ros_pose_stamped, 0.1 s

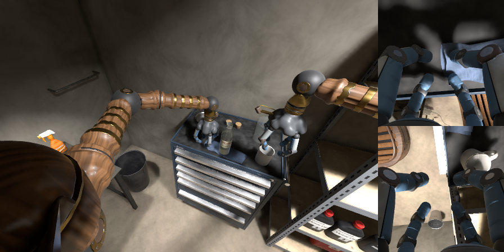R 669 -115 1207, 0 0 -100, 61 -79 0, 64, tips 0 -42 179, 42 0 179, 0 42 179, -42 0 179. L 777 226 986, 0 5 -100, 57 -82 -4, 47, tips 0 34 179, 33 0 179, 0 -33 179, -33 0 178. Camera 116 36 1697, 69 32 -66, 42 -91 0
right_pose: {position: {x: 0.6695, y: -0.1149, z: 1.2070}, orientation: {x: 0.947, y: 0.321, z: 0.001, w: 0.000}}
right_gripper: {position: 0.0638}
right_thumb: {thumb_x: 0.0000, thumb_y: -0.0417, thumb_z: 0.1790}
right_index: {index_x: 0.0419, index_y: -0.0001, index_z: 0.1792}
right_middle: {middle_x: -0.0001, middle_y: 0.0417, middle_z: 0.1789}
right_ring: {ring_x: -0.0418, ring_y: 0.0002, ring_z: 0.1788}
left_pose: {position: {x: 0.7771, y: 0.2255, z: 0.9855}, orientation: {x: -0.953, y: -0.301, z: -0.007, w: 0.025}}
left_gripper: {position: 0.0474}
left_thumb: {thumb_x: 0.0000, thumb_y: 0.0337, thumb_z: 0.1788}
left_index: {index_x: 0.0334, index_y: 0.0000, index_z: 0.1789}
left_middle: {middle_x: 0.0000, middle_y: -0.0334, middle_z: 0.1786}
left_ring: {ring_x: -0.0331, ring_y: -0.0002, ring_z: 0.1785}

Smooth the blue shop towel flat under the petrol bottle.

right_pose: {position: {x: 0.6696, y: -0.1150, z: 1.2071}, orientation: {x: 0.947, y: 0.321, z: 0.001, w: 0.000}}
right_gripper: {position: 0.0636}
right_thumb: {thumb_x: 0.0000, thumb_y: -0.0418, thumb_z: 0.1790}
right_index: {index_x: 0.0420, index_y: -0.0001, index_z: 0.1791}
right_middle: {middle_x: -0.0009, middle_y: 0.0417, middle_z: 0.1797}
right_ring: {ring_x: -0.0419, ring_y: 0.0004, ring_z: 0.1789}
left_pose: {position: {x: 0.7710, y: 0.2260, z: 0.9798}, orientation: {x: -0.953, y: -0.301, z: -0.006, w: 0.025}}
left_gripper: {position: 0.0476}
left_thumb: {thumb_x: 0.0000, thumb_y: 0.0342, thumb_z: 0.1788}
left_index: {index_x: 0.0331, index_y: 0.0000, index_z: 0.1788}
left_middle: {middle_x: 0.0000, middle_y: -0.0334, middle_z: 0.1788}
left_ring: {ring_x: -0.0333, ring_y: -0.0002, ring_z: 0.1786}
